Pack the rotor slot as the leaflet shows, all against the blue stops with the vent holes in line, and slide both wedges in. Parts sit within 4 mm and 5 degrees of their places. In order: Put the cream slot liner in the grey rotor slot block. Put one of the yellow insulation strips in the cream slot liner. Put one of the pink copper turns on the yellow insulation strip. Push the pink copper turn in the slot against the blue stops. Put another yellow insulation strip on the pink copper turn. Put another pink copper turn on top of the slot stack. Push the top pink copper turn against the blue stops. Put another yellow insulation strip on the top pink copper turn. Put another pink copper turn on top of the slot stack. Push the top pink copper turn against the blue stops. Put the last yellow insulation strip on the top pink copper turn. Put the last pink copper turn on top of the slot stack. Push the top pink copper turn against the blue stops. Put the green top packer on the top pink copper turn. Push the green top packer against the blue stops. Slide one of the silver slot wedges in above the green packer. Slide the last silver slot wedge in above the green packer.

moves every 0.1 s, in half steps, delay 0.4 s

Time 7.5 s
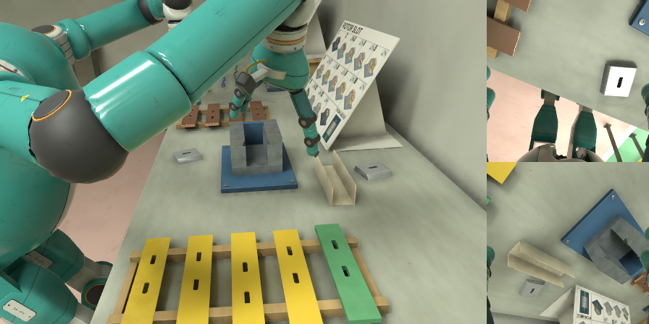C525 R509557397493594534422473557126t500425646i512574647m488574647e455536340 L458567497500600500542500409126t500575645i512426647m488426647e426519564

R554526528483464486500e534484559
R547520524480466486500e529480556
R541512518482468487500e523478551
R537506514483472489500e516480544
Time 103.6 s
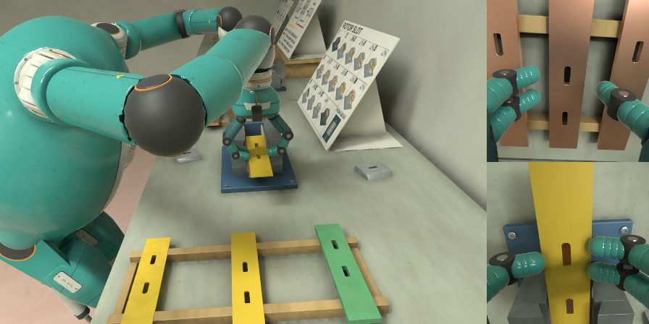C525 R501584426500600500400500496033t500473629i512524630m488523630e473537358 L486586539500600500400500496049t500534645i512468647m488468647e443535599

R500514500
R501514499500502500500
R501514499
R500512500
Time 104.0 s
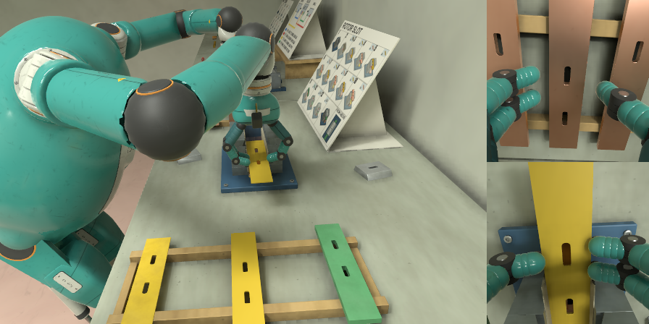C525 R501587426500600500400500496033t500473629i512524630m488523630e473539358 L486586539500600500400500496049t500534645i512468647m488468647e443535599

R500508500
R500506500
hold
hold
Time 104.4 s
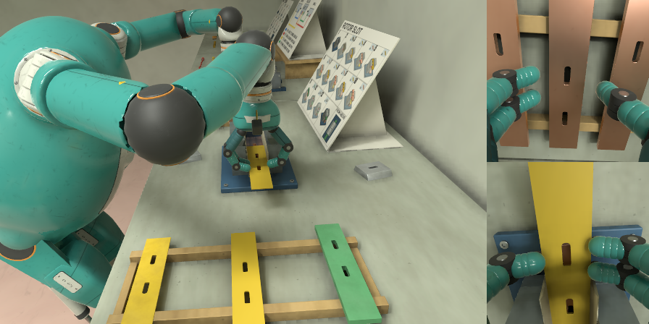C525 R501590426500600500400500496033t500473629i512524630m488523630e472540357 L486586539500600500400500496049t500534645i512468647m488468647e443535599

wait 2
Rt500500499i500499500m500501500
Rt500498500i500502500m500502500
Rt500497500i500503500m500503500
Rt500495501i500505500m500504500
Rt500494500i500507500m500507500
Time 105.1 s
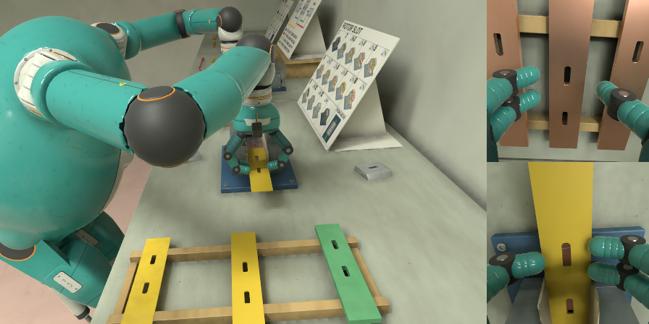C525 R501591426500600500400500496033t500473629i512524630m488523630e472540357 L486586539500600500400500496049t500534645i512468647m488468647e443535599

Rt500496500
hold
hold
hold
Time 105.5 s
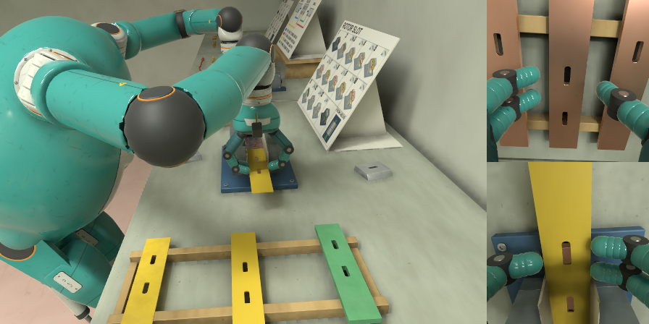C525 R501591426500600500400500497038t500471629i512526630m488526630e472540357 L486586539500600500400500496049t500534645i512468647m488468647e443535599

R501500496
R501502490
R501502479
R501502470
R501502462
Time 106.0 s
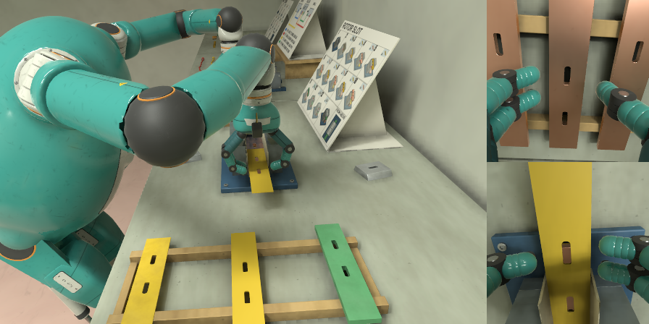C525 R501591426500600500400500497048t500467629i512532630m488532630e472540357 L486586539500600500400500496049t500534645i512468647m488468647e443535599

R503504458
R504504456
R503504455
R501502456
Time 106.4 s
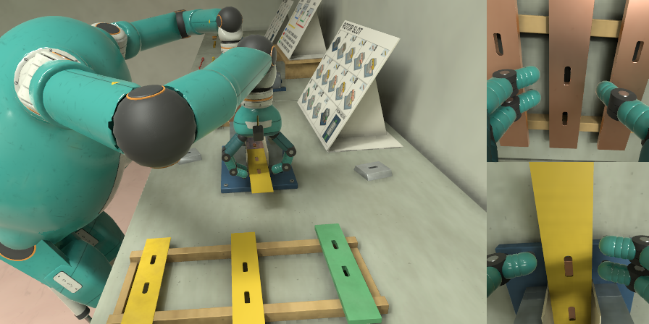C525 R501591421500600500400500496048t500467629i512532630m488532630e468538353 L486586539500600500400500496049t500534645i512468647m488468647e443535599

R500502455
R500502455
R500502455
R500504458
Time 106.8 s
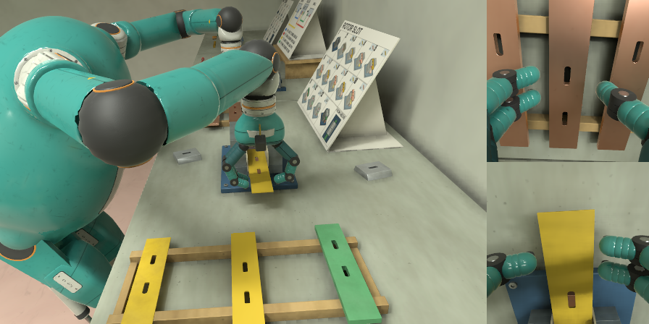C525 R502592411500600500400500497048t500467629i512532630m488532630e460534348 L486586539500600500400500496049t500534645i512468647m488468647e443535599

R503504463
R513502473
R524502484
R530500496
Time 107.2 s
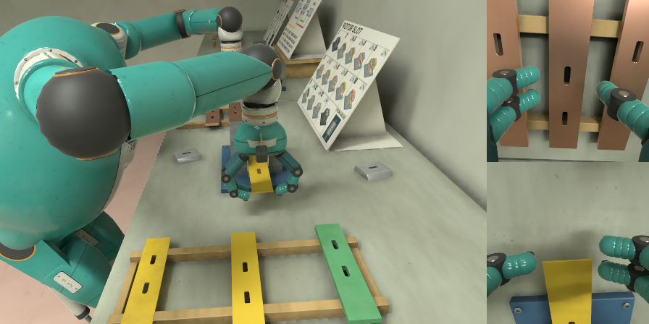C525 R502593403500600500400500497048t500467629i512532630m488532630e455531345 L486586539500600500400500496049t500534645i512468647m488468647e443535599

R530498504
R518498510
R509498514
R502500518
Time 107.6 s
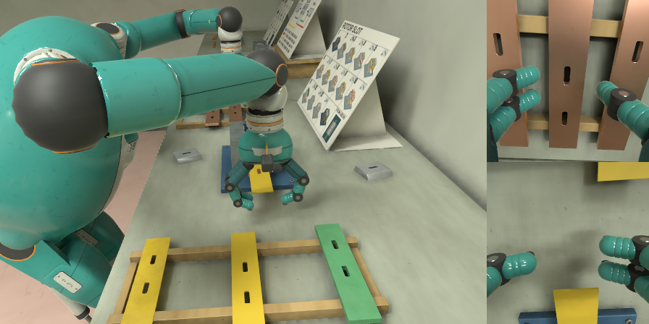C525 R504593397500600500400500497048t500467629i512532630m488532630e452529344 L486586539500600500400500496049t500534645i512468647m488468647e443535599

R497500520
R497500520
R499500521
R500502523
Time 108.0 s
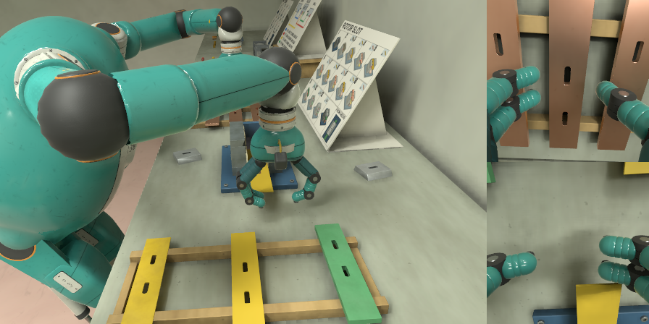C525 R509593399500600500400500497048t500467629i512532630m488532630e456532345 L486586539500600500400500496049t500534645i512468647m488468647e443535599

R500502523
R500500520e513504507
R500500520e513498510
R499500521e514502511
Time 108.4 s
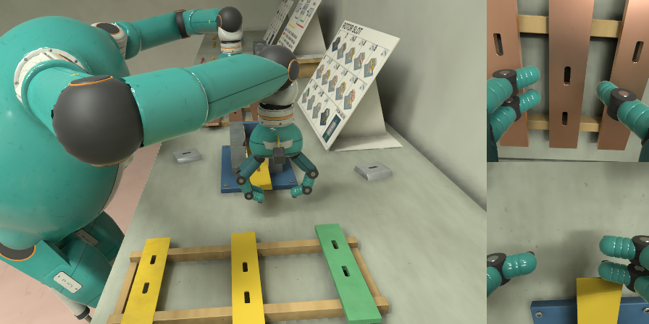C525 R508593403500600500400500497048t500467629i512532630m488532630e459534347 L486586539500600500400500496049t500534645i512468647m488468647e443535599

R500498520e513504510
R497506520e514514508
R500496520
R497500520
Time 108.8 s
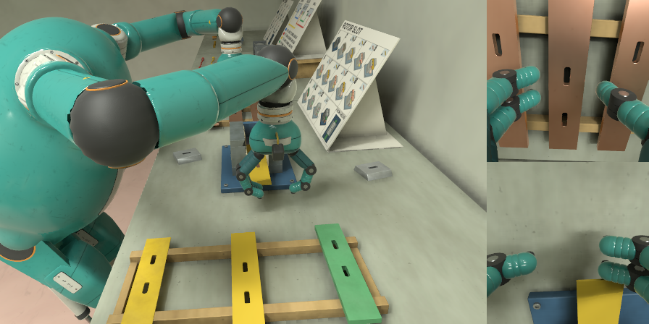C525 R508592408500600500400500496048t500467629i512532630m488532630e462535349 L486585539500600500400500496049t500534645i512468647m488468647e443533599

R497500520
R497500520
R500500520
R500500517
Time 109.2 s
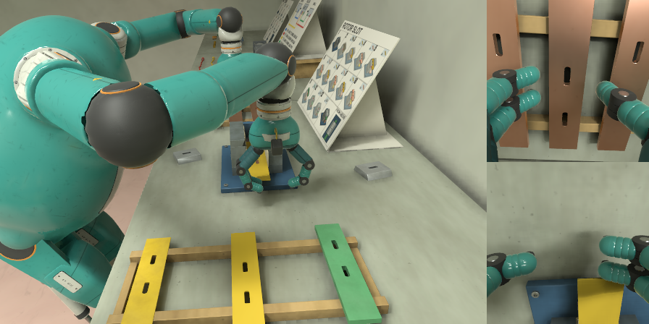C525 R508593412500600500400500497048t500467629i512532630m488532630e465537351 L486586539500600500400500496049t500534645i512468647m488468647e443534599

R500500514
R500500511
R500500508
R500500508
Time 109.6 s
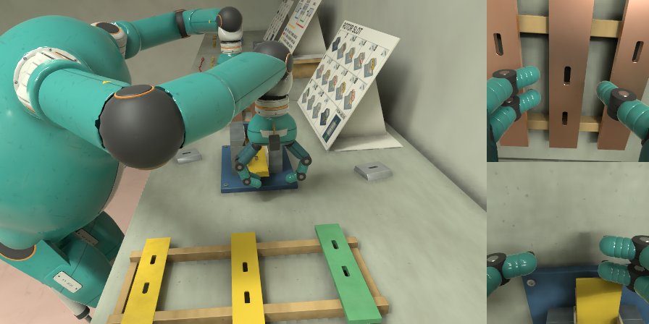C525 R508593416500600500400500496048t500467629i512532630m488532630e468539353 L486586539500600500400500496049t500534645i512468647m488468647e443534599

R499500507
R500500506
hold
hold
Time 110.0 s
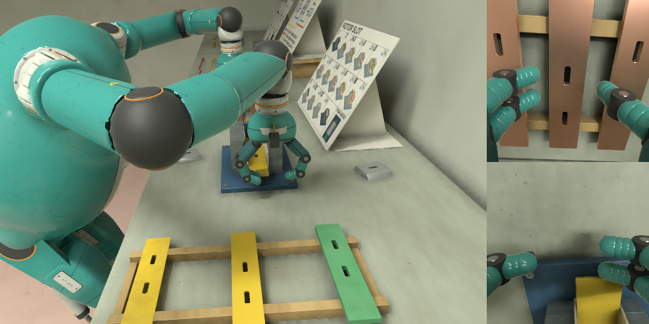C525 R508593419500600500400500497048t500467629i512532630m488532630e470540355 L486586539500600500400500496049t500534645i512468647m488468647e443534599

hold
R499500496 L500502500
R500498492 L500506500
R501496482 L500512500
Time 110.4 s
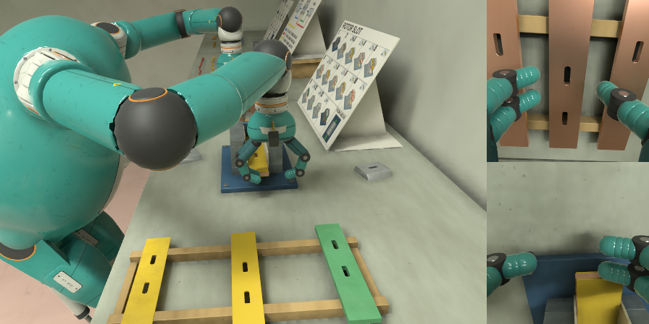C525 R508593420500600500400500497048t500467629i512532630m488532630e470540355 L486586539500600500400500496049t500534645i512468647m488468647e443534599

R503494472 L501516501
R501492456 L500518503
R501492445 L500520503
R502494432 L500522503
R502496426 L500522503
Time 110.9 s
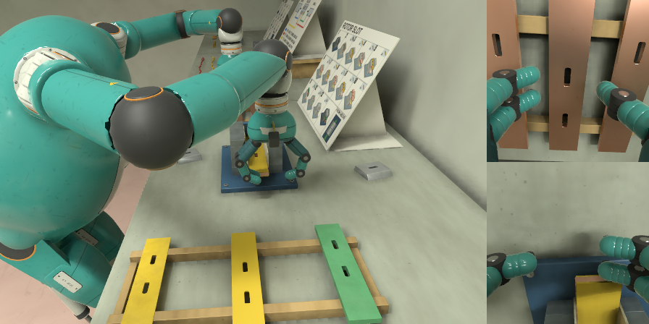C525 R508592417500600500400500496048t500467629i512532630m488532630e468539353 L486588539500600500400500496049t500534645i512468647m488468647e443535599

R502496424 L500520506
R502496424 L500516506
R501496425 L501510501
R501496425 L500506500
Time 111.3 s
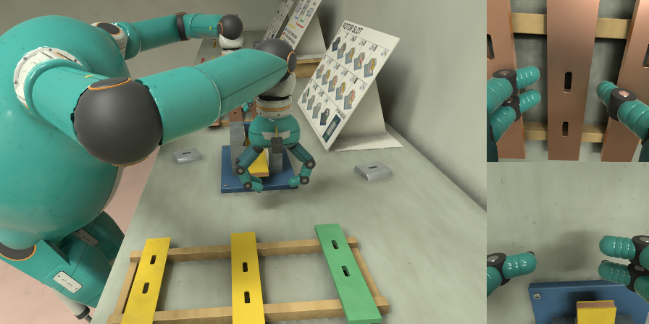C525 R508591406500600500400500497048t500467629i512532630m488532630e461535348 L486592539500600500400500496049t500534645i512468647m488468647e443537600

R502496426
R507498428
R505498435
R503498443
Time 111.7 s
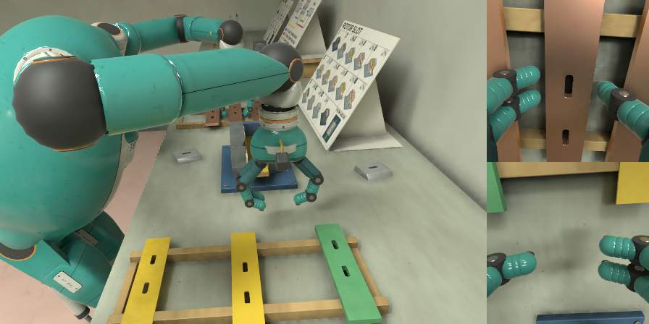C525 R509590388500600500400500497048t500467629i512532630m488532630e448525342 L486595540500600500400500496049t500534645i512468647m488468647e442539600

R501496459
R500496475
R500500489
hold
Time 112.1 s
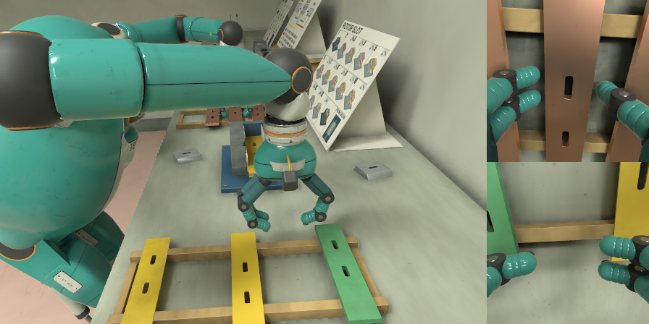C525 R510590375500600500400500496048t500467629i512532630m488532630e443521342 L486595540500600500400500496049t500534645i512468647m488468647e442539600

hold
R500500500
Lt500496500i500504500m500504500
Lt500488500i500511500m500511500
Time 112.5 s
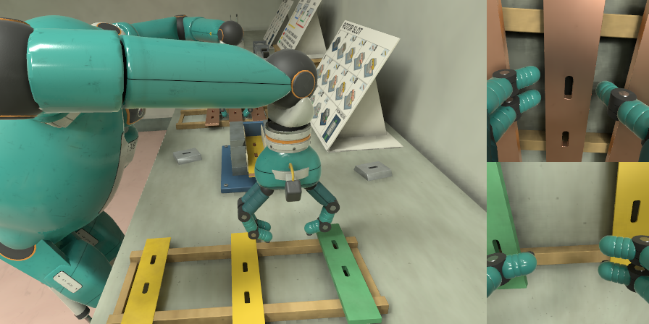C525 R510589368500600500400500496048t500467629i512532630m488532630e441519341 L486595540500600500400500496049t500534645i512468647m488468647e442539600

Lt500493499i500505499m500505499
Lt500498500i500502500m500502500
Lt500493498i500505499m500505499
Lt500482495i500514497m500514497
Lt500472489i500521493m500521493
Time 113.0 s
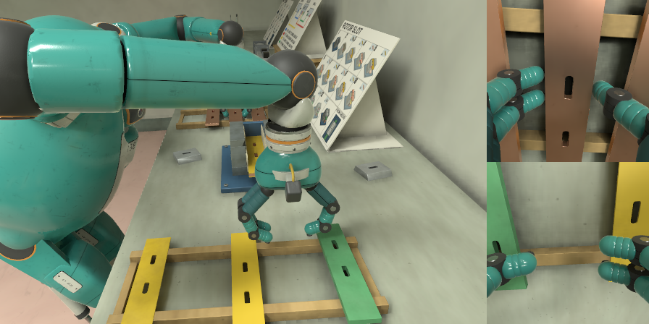C525 R510589368500600500400500497048t500467629i512532630m488532630e441519341 L486595540500600500400500496037t500528646i512474647m488474647e442538600

Lt500472488i500521493m500522493
Lt500472488i500522493
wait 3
L500496500
L500492500
L501488499
L501486499
L500484500
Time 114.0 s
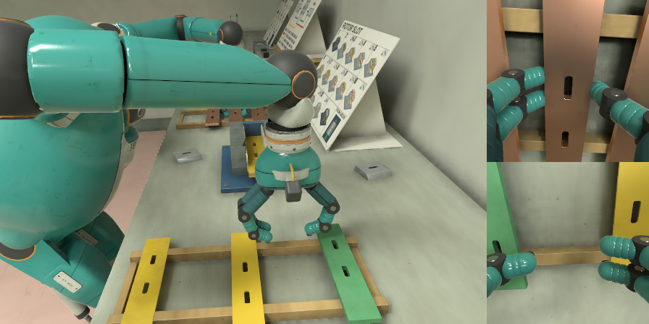C525 R510589368500600500400500497048t500467629i512532630m488532630e441519341 L486595540500600500400500496034t500526645i512475646m488475646e442539600

L500484500
L500480500
L500482500
L500486500
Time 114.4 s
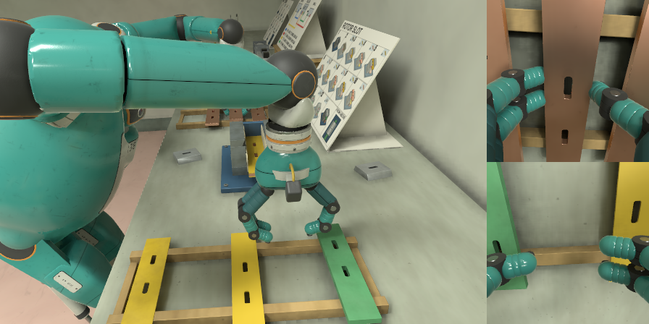C525 R510589368500600500400500497048t500467629i512532630m488532630e441519341 L486594540500600500400500496034t500526645i512475647m488475647e442538600

L499492499
L500492500
hold
hold
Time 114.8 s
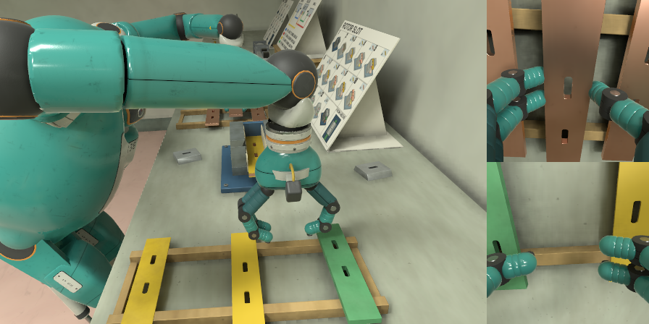C525 R510589368500600500400500497048t500467629i512532630m488532630e441519341 L486591540500600500400500496034t500526645i512475647m488475647e442537600

hold
L500494497t500473489i500522492m500523492
L500490494
L500482492
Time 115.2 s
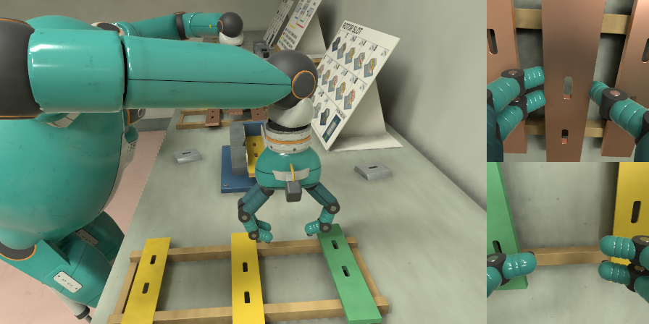C525 R510589368500600500400500497048t500467629i512532630m488532630e441519341 L486590540500600500400500496034t500526645i512475647m488475647e442536600

L501474490
L501468487
L500466483
L503464483
L503466483
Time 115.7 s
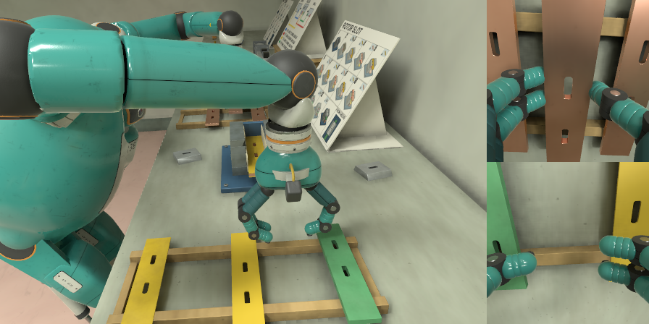C525 R510589368500600500400500497048t500467629i512532630m488532630e441519341 L486588539500600500400500496034t500526645i512475646m488475647e443536600

L504468484
L503470483
L501472479
L501474476
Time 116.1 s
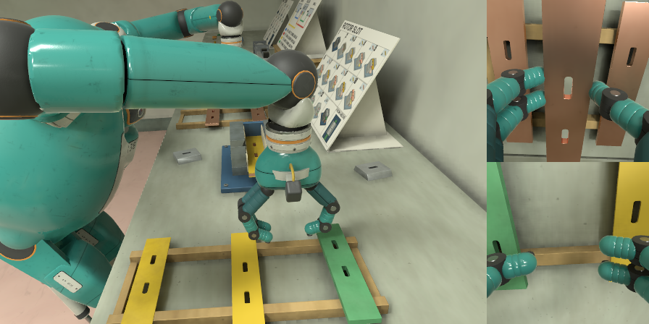C525 R510589368500600500400500497048t500467629i512532630m488532630e441519341 L487580535500600500400500496034t500526645i512475646m488475647e446533597

L503474472
L504478467e525484474
L504482459
L505488452
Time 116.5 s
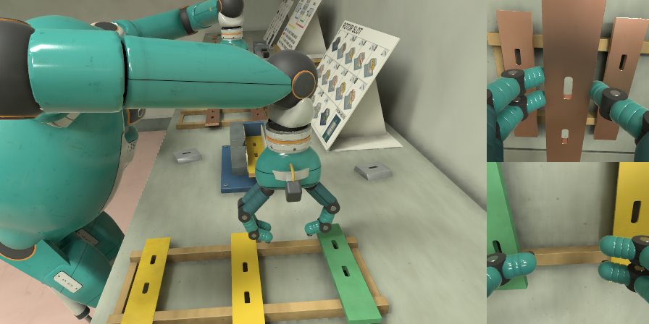C525 R510589368500600500400500497048t500467629i512532630m488532630e441519341 L487575532500600500400500496034t500526645i512475646m488475647e449531595

L507494448
L508498446
L507500445503500500500
L505498443e532484453
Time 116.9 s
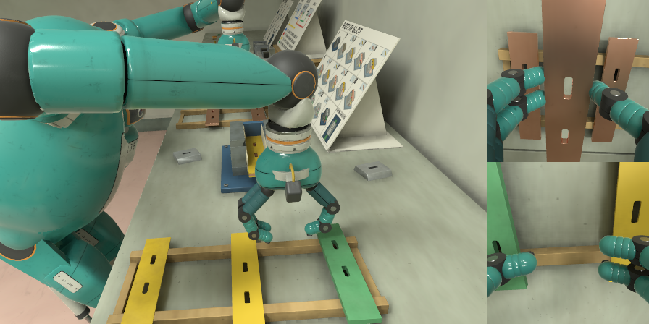C525 R510589368500600500400500497048t500467629i512532630m488532630e441519341 L488571525500600500400500496034t500526645i512475646m488475647e455529590

L504498445e524472459
L505496446e522478460
L504496448e524492459
L504496448e525496452
